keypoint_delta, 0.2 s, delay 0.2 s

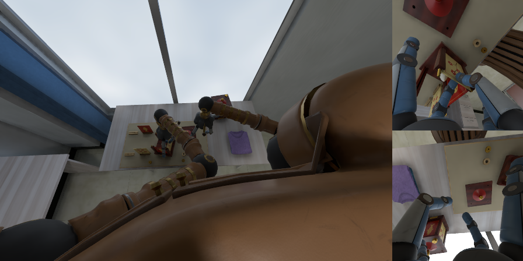R 51 837 420, 0 100 0, -67 0 74, 42, tips 0 -31 179, 142 0 161, 0 31 179, -146 0 158. L -210 932 358, -1 98 -20, 99 -2 -15, 0, tips 0 7 179, 121 0 175, 0 -10 179, -121 0 175. Camera 1846, 0 90 44, 100 0 0

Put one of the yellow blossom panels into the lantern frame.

R500500500497500503503500497t500500500i504500496m500499500 L500505500t500486492i500500500m500522485r500500500
